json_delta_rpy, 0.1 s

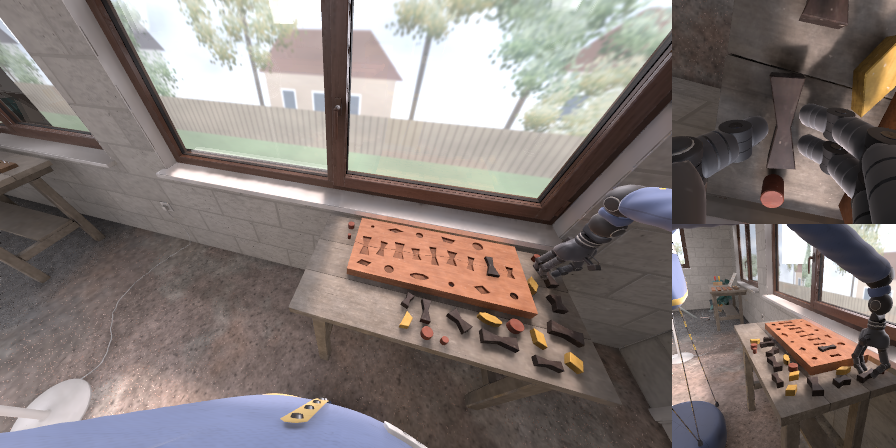R 837 -631 37, 0 0 -100, -22 98 0, 27, tips 0 -26 176, 15 23 178, -15 24 178. Base. Camera 135 15 789, 68 21 -71, 29 -96 -1

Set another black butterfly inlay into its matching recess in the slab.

{"arm": {"position": {"x": 0.6, "y": 0.3, "z": -2.8}, "grip": 0.12, "thumb": {"thumb_x": 0.0, "thumb_y": 1.0, "thumb_z": 0.0}, "middle": {"middle_x": 0.0, "middle_y": -1.0, "middle_z": 0.0}}}
